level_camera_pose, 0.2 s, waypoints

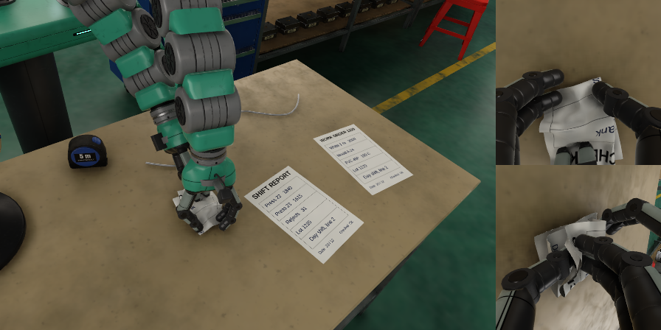R -16 572 492, 46 69 -56, 41 -73 -55, 0, tips 0 -7 146, 12 5 147, -12 4 148. L 12 585 428, 10 98 -19, -93 2 -37, 27, tips 0 22 145, 12 -22 146, -12 -23 145. Camera 602, 10 70 71, 99 -14 0
R496643373546569444541427445000t500500500i500500500m500500500 L503646357510598481407502463027t500500500i500500500m500500500

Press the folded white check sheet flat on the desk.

R496644373545570445542429444000t500511494i500491496m500490495 L503648357509598481407502463029t500502501m500500502
